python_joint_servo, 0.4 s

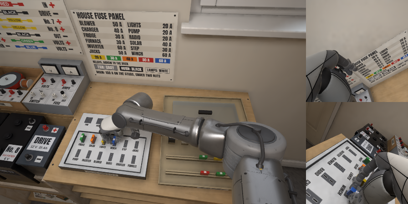R joints 60 34 -75 89 89 -43 -35, 613 0 56, 0 5 -100, 0 100 5, 1, tips 17 41 134, 24 59 135, 1 57 134, -11 46 60. L joints 98 41 -48 93 69 -105 65, 687 70 620, 0 0 -100, -100 0 0, 104, tips 9 10 133, 25 -112 135, 7 -113 135, -11 -113 131. Torso joints 834. Base. Camera 257 -187 711, 65 4 -76, 2 -100 -3
right.servo_j([1.038, 0.598, -1.315, 1.547, 1.559, -0.744, -0.610])
right.gripper.move(0.001)
right.move_thumb(0.017, 0.041, 0.134)
right.move_index(0.024, 0.059, 0.135)
right.move_middle(0.001, 0.057, 0.134)
right.move_ring(-0.011, 0.046, 0.060)
left.servo_j([1.707, 0.718, -0.843, 1.628, 1.208, -1.840, 1.143])
left.gripper.move(0.104)
left.move_thumb(0.009, 0.010, 0.133)
left.move_index(0.025, -0.112, 0.135)
left.move_middle(0.007, -0.113, 0.135)
left.move_ring(-0.011, -0.113, 0.131)
torso.move(0.834)
base.move(0.000, 0.000, 0.000)

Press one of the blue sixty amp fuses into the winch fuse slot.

right.servo_j([1.028, 0.585, -1.316, 1.521, 1.562, -0.740, -0.627])
right.gripper.move(0.000)
right.move_thumb(0.016, 0.069, 0.121)
right.move_index(0.022, 0.046, 0.130)
right.move_middle(0.006, 0.042, 0.126)
right.move_ring(-0.012, 0.046, 0.060)
left.servo_j([1.708, 0.717, -0.844, 1.623, 1.207, -1.838, 1.140])
